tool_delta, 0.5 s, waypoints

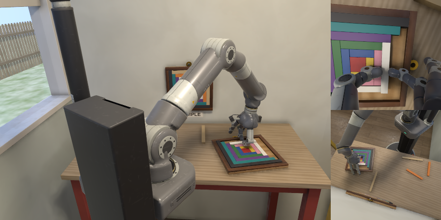R 361 692 1113, -13 99 3, -10 -5 99, 12, tips 0 -20 158, 30 106 171, 0 15 160, -30 105 171. Base. Camera 1573, -3 40 92, 100 6 0

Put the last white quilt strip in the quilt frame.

R500499500499500500508t500497500i500503498m500505500r500502499 B500500500
